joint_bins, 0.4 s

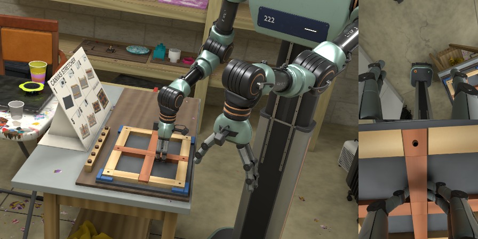R joints -21 12 94 11 -71 -28, 284 -311 42, 2 -1 -100, 87 48 1, 29, tips 0 -23 145, 12 23 146, -12 23 146. L joints 51 -15 52 -10 -103 100, 640 94 339, 0 0 -100, 0 -100 0, 126, tips 0 75 145, 12 -74 147, -12 -74 147. Torso joints 932. Base. Camera 1446 429 891, -77 -45 -45, -56 82 13

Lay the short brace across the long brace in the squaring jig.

124 131 141 130 119 131 76 128 121 129 128 134 129 128 134 129 128 128 129 128 128 128 255 128 128 128 128 128 128 128 128 128 128 128 128 128
